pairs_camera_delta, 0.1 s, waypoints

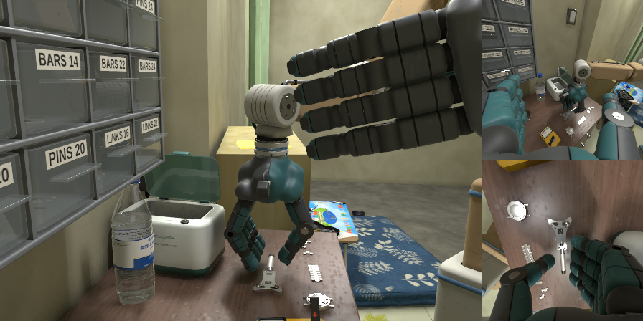R 54 164 751, 0 98 22, -98 -4 20, 30, tips 0 -29 180, 43 26 183, 14 26 183, -14 26 183, -43 26 183. L 146 -77 458, -64 9 76, 73 -24 64, 156, tips 0 97 180, 43 -93 183, 14 -93 183, -14 -93 183, -43 -93 183. Camera 361, 0 -98 -20

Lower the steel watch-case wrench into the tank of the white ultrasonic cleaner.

R: position x=-2 y=+4 z=-1 grip=+1 thumb thumb_x=+0 thumb_y=+0 thumb_z=-1 index index_x=+0 index_y=+0 index_z=+0 middle middle_x=+0 middle_y=+0 middle_z=+0 ring ring_x=+0 ring_y=+0 ring_z=+0 little little_x=+0 little_y=+0 little_z=+0 | L: position x=+0 y=+0 z=+0
